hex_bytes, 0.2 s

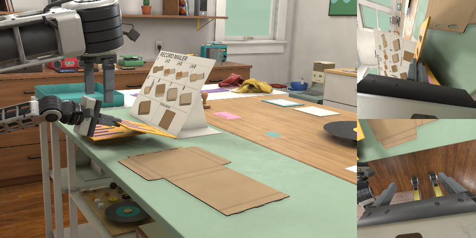R -181 173 964, 0 100 0, 52 0 -85, 110. L -185 316 1261, 80 30 52, -25 96 -16, 3. Base. Camera 402, 0 23 97, 100 -2 0

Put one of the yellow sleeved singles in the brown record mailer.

800800800800800800000A45802871800800800FFF800800800
